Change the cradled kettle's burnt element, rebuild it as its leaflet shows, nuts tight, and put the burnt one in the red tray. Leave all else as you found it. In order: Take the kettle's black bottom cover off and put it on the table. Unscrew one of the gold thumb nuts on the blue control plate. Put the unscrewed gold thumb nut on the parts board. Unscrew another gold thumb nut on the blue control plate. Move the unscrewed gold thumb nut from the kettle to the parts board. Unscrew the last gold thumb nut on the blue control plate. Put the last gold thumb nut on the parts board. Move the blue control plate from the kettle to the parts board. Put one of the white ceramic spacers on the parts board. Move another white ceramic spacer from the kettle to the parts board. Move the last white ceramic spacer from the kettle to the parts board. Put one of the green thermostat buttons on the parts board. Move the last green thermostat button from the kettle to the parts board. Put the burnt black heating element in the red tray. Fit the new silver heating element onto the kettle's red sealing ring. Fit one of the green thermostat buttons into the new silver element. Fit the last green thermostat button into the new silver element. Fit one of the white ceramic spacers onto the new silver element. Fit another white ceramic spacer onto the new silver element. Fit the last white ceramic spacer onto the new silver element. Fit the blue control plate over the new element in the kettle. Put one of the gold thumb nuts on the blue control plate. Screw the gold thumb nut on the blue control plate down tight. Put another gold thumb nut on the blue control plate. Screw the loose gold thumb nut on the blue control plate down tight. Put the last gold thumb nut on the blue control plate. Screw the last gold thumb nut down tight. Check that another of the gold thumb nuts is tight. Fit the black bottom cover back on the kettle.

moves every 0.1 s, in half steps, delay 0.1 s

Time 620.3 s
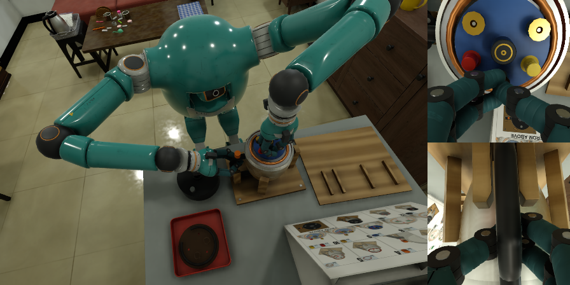C557 R499665331582554516481500598000t500503644i512511647m488504645e379615329 L525638328500600499599500511000t500503644i512498645m488497645e579573380

L501516499500622500500e513528487
L501516499500622500500e511526489
L500516497501622501500e509524489
L501516496503620500500
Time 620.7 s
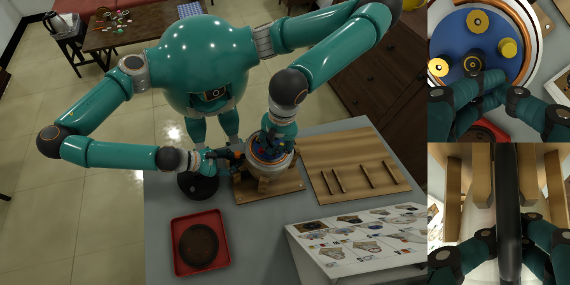C557 R499665331582554516481500598000t500503644i512511647m488504645e379615329 L525638329500600499563499422000t500503644i512497645m488497645e582579377

L501514496500620500500
L499514496500622500500
L499514496501622501500e507522490
L499514496501620501500e506520492
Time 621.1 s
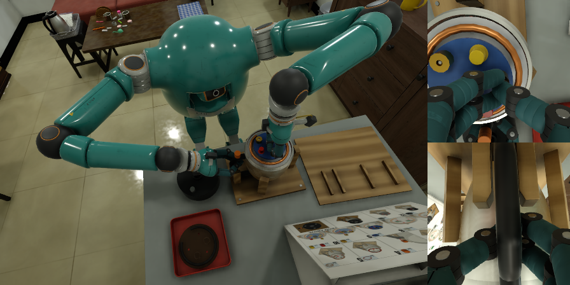C557 R499665331582555516481500598000t500503644i512511647m488504645e379615329 L526638329500600499490499401000t500503644i512497646m488497645e583583376

L499514496500620500500e507524490
L499514496500622500500e507524490
L497514494501622501500e507520493
L496514496501622501500
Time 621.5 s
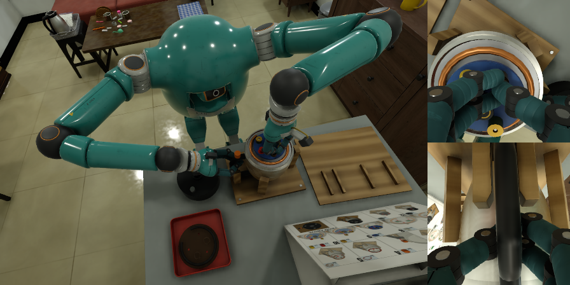C557 R499665331582555516481500598000t500503644i512511647m488504645e379615329 L526638329500600499411500455000t500503644i512497646m488496645e585587374

L496514496501622501500
L497514497501622501500
L497514497501622501500e503520492
L497514497501620501500e504520493
